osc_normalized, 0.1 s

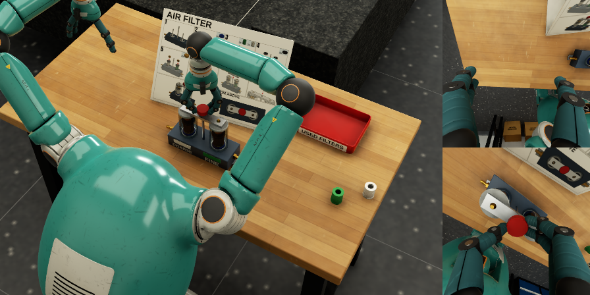R 394 9 1020, 0 0 -100, 62 -79 0, 26, tips 0 -22 145, 12 22 146, -12 21 146. L 401 390 1106, 0 0 -100, 0 -100 0, 126, tips 0 75 145, 12 -74 147, -12 -74 147. Base. Camera -653 -660 2337, 55 32 -77, 50 -86 0

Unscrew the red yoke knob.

[-0.001, -0.003, 0.004, -0.001, 0.004, 0.359, 0.84, 0.000, 0.016, -0.002, 0.000, -0.017, -0.003, 0.000, -0.016, -0.003, 0.000, 0.000, 0.000, 0.000, 0.000, 0.000, -1.00, 0.000, 0.000, 0.000, 0.000, 0.000, 0.000, 0.000, 0.000, 0.000, 0.000, 0.000, 0.000]
